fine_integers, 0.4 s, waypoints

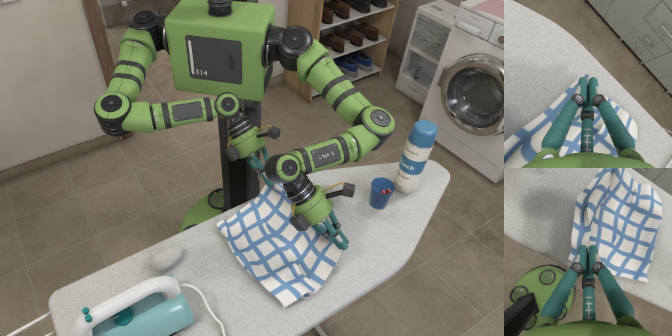R 346 209 955, 39 61 -69, 83 9 55, 4. L 501 411 956, 23 69 -68, 78 29 55, 5. Camera 1092 338 1757, -69 -17 -71, -23 97 0
34557,20899,95478,-16937,-22739,-12123,450,50150,41075,95608,-13456,-23965,-11689,461

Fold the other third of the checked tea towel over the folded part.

35939,19955,97840,-19529,-18108,-11484,46,51447,40035,97987,-16421,-19965,-10792,0
